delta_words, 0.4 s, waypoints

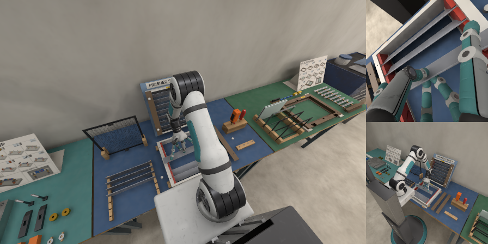R 5 827 439, 27 81 -52, -31 58 75, 0, tips 0 -6 145, 97 -32 142, 6 7 147, -5 7 147, -89 -29 145. Base. Camera 922, 0 77 64, 100 0 0

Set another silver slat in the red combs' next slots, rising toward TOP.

R right 16 down 15 away 9 tipright 1 open 7t500518487i503499498m487485487r513484486l499500500 B500500500
